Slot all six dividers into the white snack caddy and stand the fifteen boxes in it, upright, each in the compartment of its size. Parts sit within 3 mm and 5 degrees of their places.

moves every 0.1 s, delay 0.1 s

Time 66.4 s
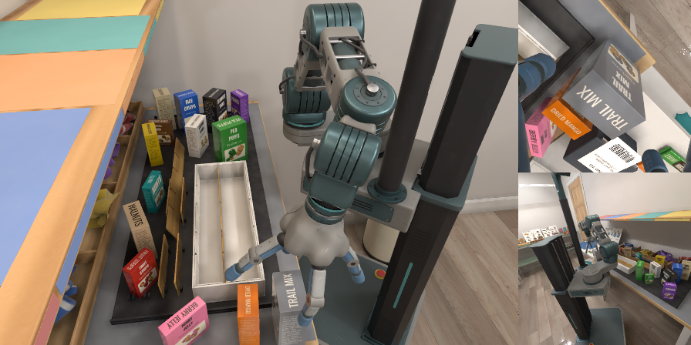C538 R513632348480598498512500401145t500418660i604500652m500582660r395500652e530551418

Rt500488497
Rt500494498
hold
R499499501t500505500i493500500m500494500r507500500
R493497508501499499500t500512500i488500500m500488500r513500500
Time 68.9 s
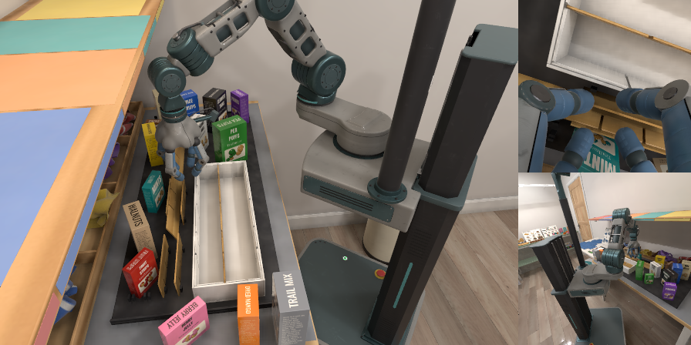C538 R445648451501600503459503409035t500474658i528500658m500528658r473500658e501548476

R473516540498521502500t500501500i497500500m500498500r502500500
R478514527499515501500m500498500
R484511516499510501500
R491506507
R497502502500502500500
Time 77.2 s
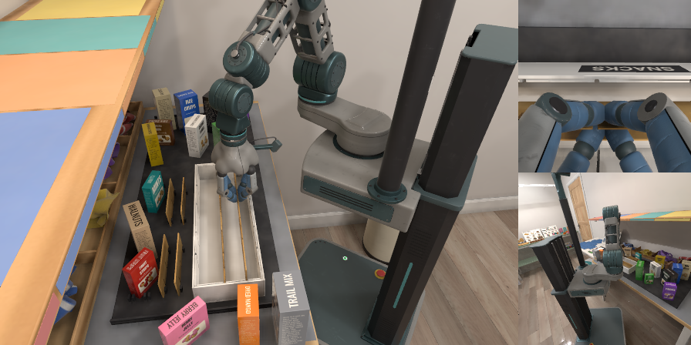C538 R484651424500600499439500421004t500489657i511500657m500512657r488500657e519541469

Ri480498488r519498489
Ri480498487r519498488
R500501500i480498487m501481488r519498488
R500506500i480498488r519498489
R500512500i480497488m501481488r519497489
R500517500i480497488r519497489
R500518500i480497487m501481488r519497488
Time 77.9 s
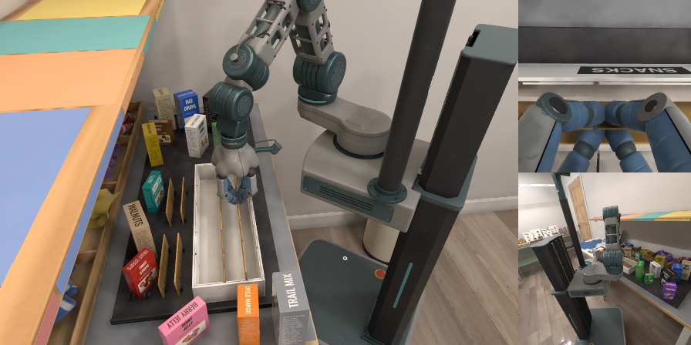C538 R484653424500600499439500421004t500489657i511500657m500512657r488500657e518542468

R500515500i480497487m501481488r519497488
R500511501i480497487m501481488r519497488
R500506501t500512494i480497488r519497489
R500502500i480497488r519497489
Ri480497488r519497489
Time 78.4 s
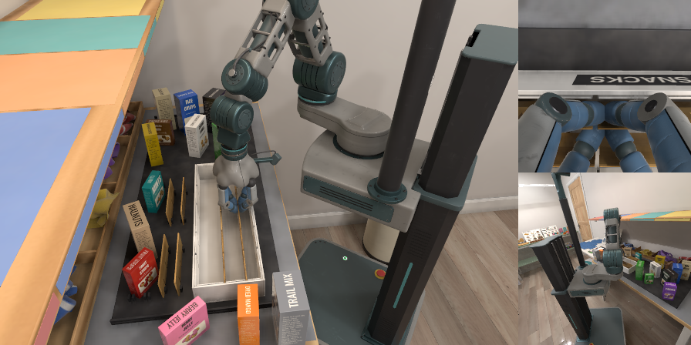C538 R484660424500600500439500421004t500489657i511500657m500512657r489500657e516545465

Ri480497487m501481488r519497488
Ri480497487m501481488r519497488
Rt500506497i489498494m500490495r510498495
R500499500t500500499i500500501m500500501r500500501
R500498500t500498500i502500500m500502500r498500500
R500498500t500496500i504500500m500504500r496500500
R500494500t500491500i509500499m500509499r491500499
R500487500t500490500i510500499m500510499r490500499
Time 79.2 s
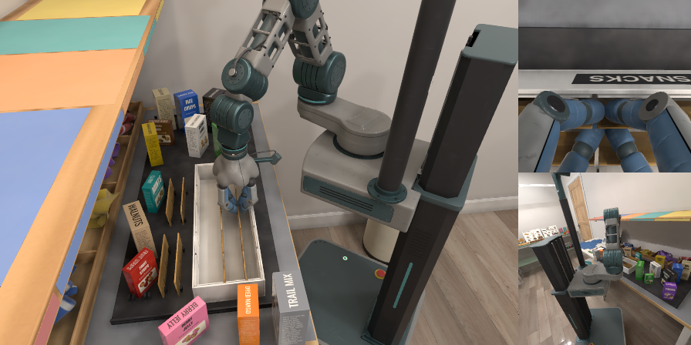C538 R484660424500600499439500421009t500486657i514500658m500514657r486500658e516544465

R500483501m500507500r493500500
R500483501t500497500i503500500m500502500r497500500
R500488500r500500501
Rt500501501
R501499500t500501500
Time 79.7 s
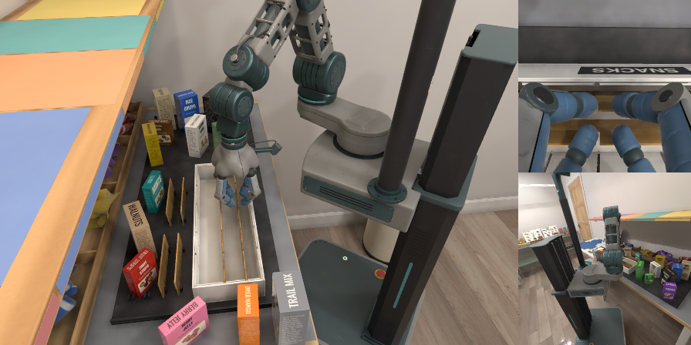C538 R484652424500600499439499421027t500477657i523500657m500523657r477500657e518542468

Rt500501500
Rm500500501
R498500499t500503501i497500501m500497501r503500500
R492497495500499500500t500503498i495500498m500496498r506500497
R485494488500497500500t500503500i497500500m500497500r503500500
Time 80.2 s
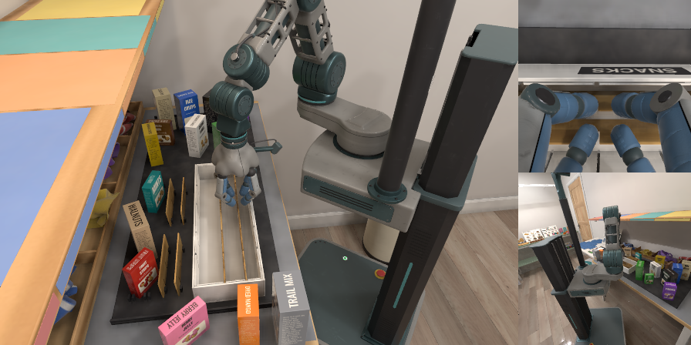C538 R484652424500600499439500421025t500478657i522500657m500522658r478500658e518542468

R476492480500496500500t500505498i494500497m500493497r507500497
R468492474499495500500t500498501i502500501m500502501r498500501
R463494470499496500500t500503498i494500497m500494497r506500497
R462496469t500498501i502500502m500502502r497500502
R463499467500500500500
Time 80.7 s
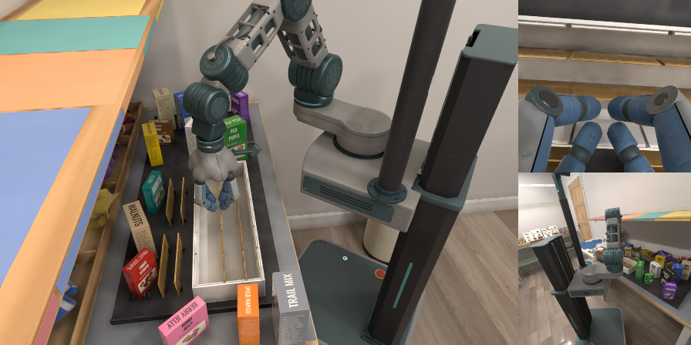C538 R468648412501600498444499417015t500482656i517500656m500516656r484500656e507547458

R464502467501502499500i503500502m500503502
R468508468501504499500
R473512470501505499500
R482513477501505499500
R490511485501504499500
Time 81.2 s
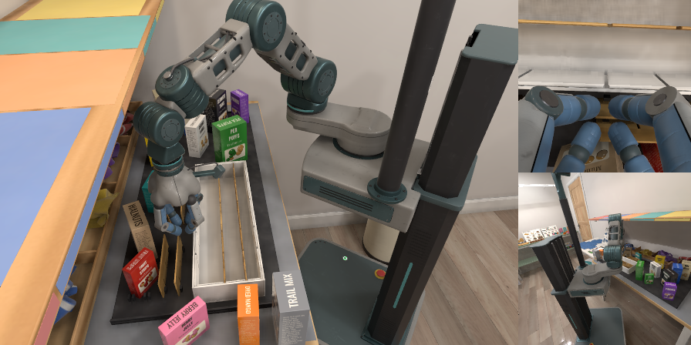C538 R453651397504600500441502419019t500481657i519500657m500519658r481500658e495556445

R496506493
R499502498
hold
hold
R501507500
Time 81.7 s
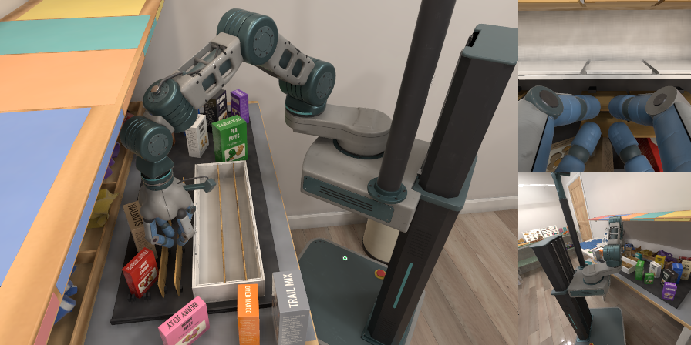C538 R450654393505600501438504422019t500481657i519500657m500519658r481500658e492559440

R501514500
R501517500
R501515500
R501509500
hold
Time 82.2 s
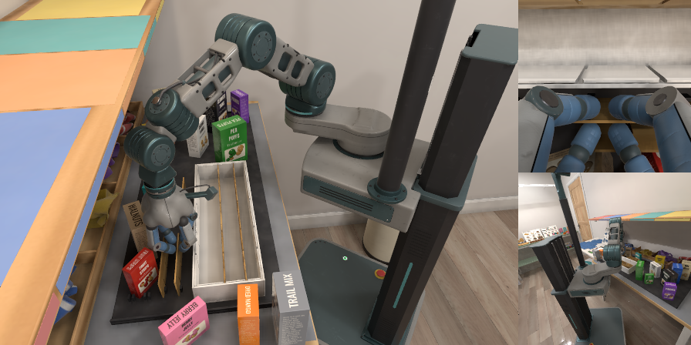C538 R450660393505600501438504422019t500481657i519500657m500519658r481500658e491562439

hold
hold
Rt500505500i495500500m500495500r506500500
hold
Rt500505500i495500500m500495500
Rt500505500i495500500m500495500r506500500
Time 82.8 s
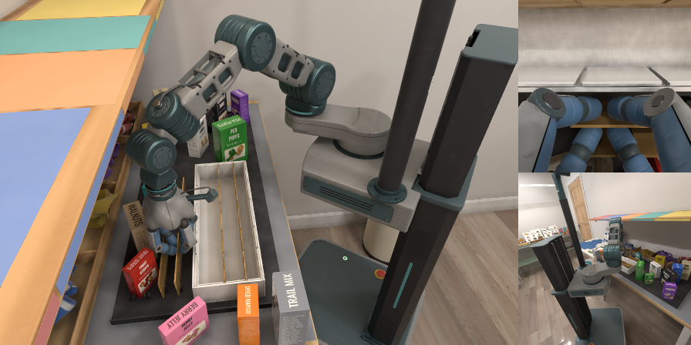C538 R451661393504600501438504422011t500485657i515500658m500515658r485500658e491562439

Rt500501500i497500500m500494500r501500500
Rt500503498i495500497m500494497r506500496
Rt500508495i487500492m500487492r514500491
Rt500513492i480500487m500481487r521500487
Rt500513493i480500488m500480488r521500488
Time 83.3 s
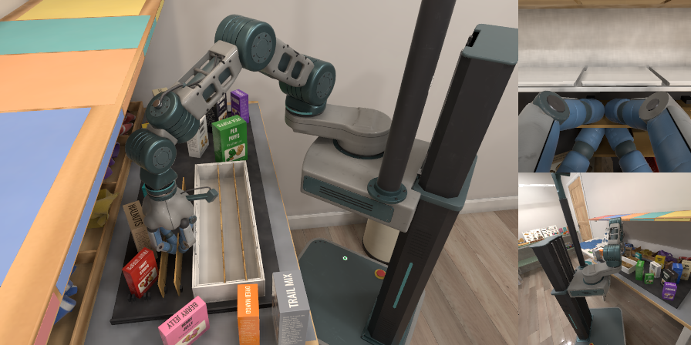C538 R451661393504600501438503422006t500487657i513500657m500512657r488500657e491562439

Rm500481488
Rt500511494r519500489
hold
hold
R500493500
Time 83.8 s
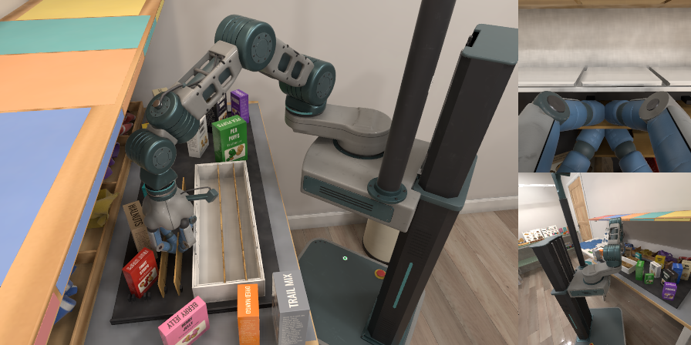C538 R451661393504600501438504422004t500488656i512500656m500511657r489500657e491562439

R500487500
R500481500499499501500
R501478500498497501500
R503472502496490503500e512486516
R505468504493482505500e516484524
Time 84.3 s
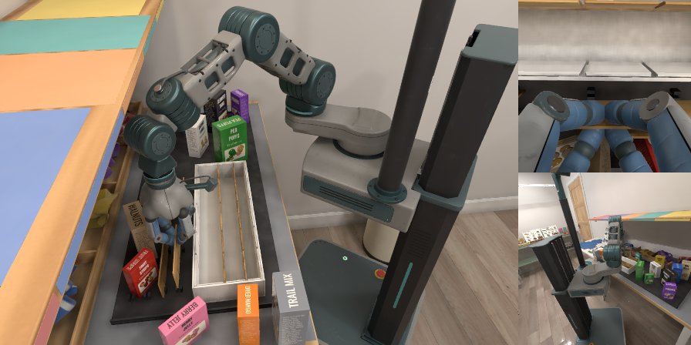C538 R451653392503600499441501419004t500488656i512500656m500511657r489500657e493558441

R509473505494474505500
R512482505497469504500
R513491503500467502500
R513494505501466501500
R513496506502465500500
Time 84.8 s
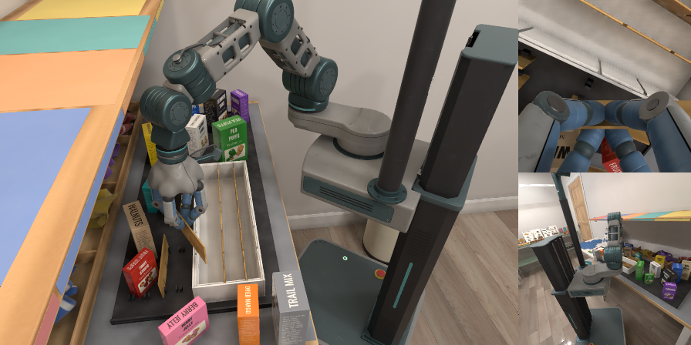C538 R456642395499600493494493400004t500488656i512500656m500511657r489500657e501551451

R513498506502465499500
R513499505502466499500
R513499505502466499500
R513500505502466498500
R513501505502466497500
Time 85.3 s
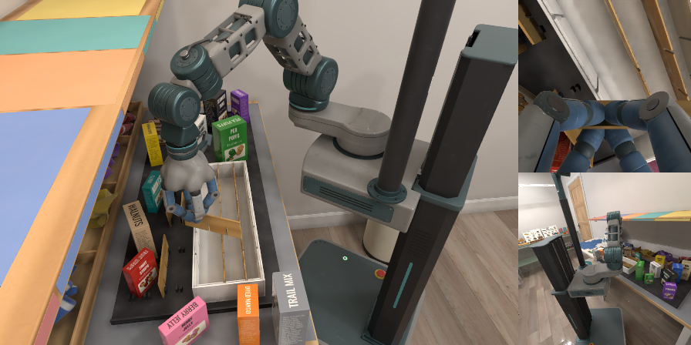C538 R463641398504600497553495416004t500488656i512500656m500511657r489500657e503550452

R511502505502471498500
R509502505501477498500
R505502503501487499500
hold
R500500499500499500500
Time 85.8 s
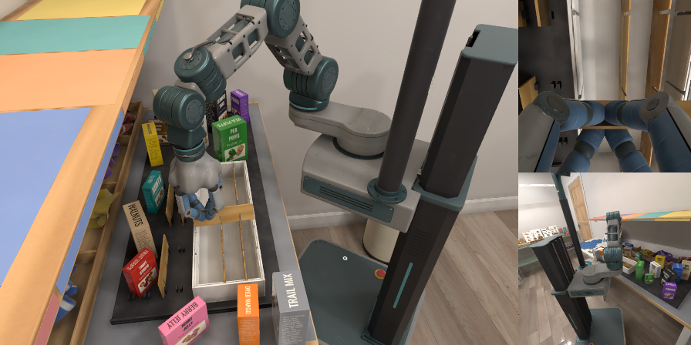C538 R467642400507600501578495438004t500488656i512500656m500511657r489500657e504550451

hold
hold
R501504500499500500500
R501509500498500500500
R501510501
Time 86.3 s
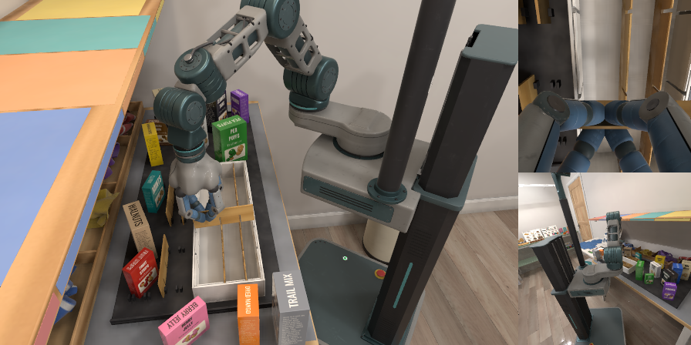C538 R467643399507600500579494439004t500488656i512500656m500511657r489500657e504550451

R500509501
R500506501
R500504500
R499502500
R498501500
